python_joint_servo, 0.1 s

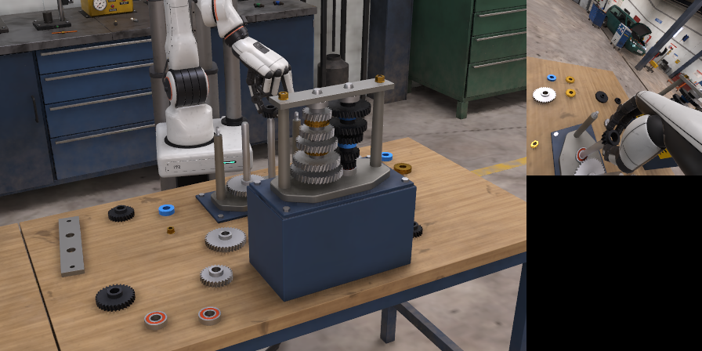R joints -13 -18 120 14 62 -73, 445 202 1057, 0 0 -100, 55 83 0, 28, tips 22 41 176, 34 89 178, 9 91 178, -14 61 79, -31 59 72. Torso joints 425. Base. Camera 2159 -73 1676, -90 13 -43, 16 99 -2
arm.servo_j([-0.234, -0.315, 2.093, 0.241, 1.090, -1.275])
arm.gripper.move(0.028)
arm.move_thumb(0.022, 0.041, 0.176)
arm.move_index(0.034, 0.089, 0.178)
arm.move_middle(0.009, 0.091, 0.178)
arm.move_ring(-0.014, 0.061, 0.079)
arm.move_little(-0.031, 0.059, 0.072)
torso.move(0.425)
base.move(0.000, 0.000, 0.000)

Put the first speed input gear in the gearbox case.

arm.servo_j([-0.236, -0.311, 2.101, 0.249, 1.080, -1.281])
arm.gripper.move(0.013)
arm.move_thumb(0.024, 0.067, 0.168)
arm.move_index(0.032, 0.077, 0.174)
arm.move_middle(0.008, 0.077, 0.172)
arm.move_ring(-0.015, 0.061, 0.079)
arm.move_little(-0.030, 0.059, 0.072)
